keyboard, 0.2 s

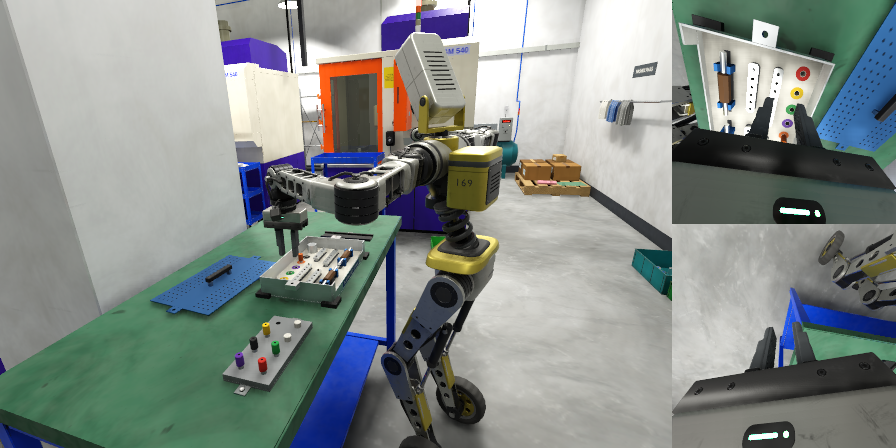R 348 330 1549, 0 100 0, 9 0 -100, 24. L -150 366 881, -1 100 1, -94 -1 33, 30. Base. Camera 478, -2 32 95, 100 5 0

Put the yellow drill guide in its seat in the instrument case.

L> a6 s55
